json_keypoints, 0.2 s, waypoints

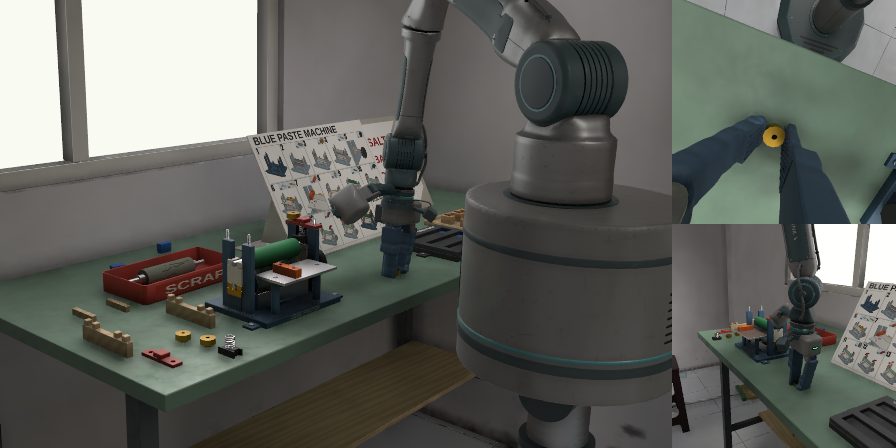R 455 -201 12, 0 11 -99, 5 99 11, 23. Camera -431 1232 533, 57 -79 -24, -81 -59 2
{"arm": {"points": [454.9, -214.3, 131.2, 454.2, -222.1, 9.5, 456.5, -179.1, 14.4]}}

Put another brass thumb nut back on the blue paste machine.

{"arm": {"points": [454.7, -213.9, 131.8, 453.8, -219.1, 10.4, 455.9, -181.5, 14.7]}}
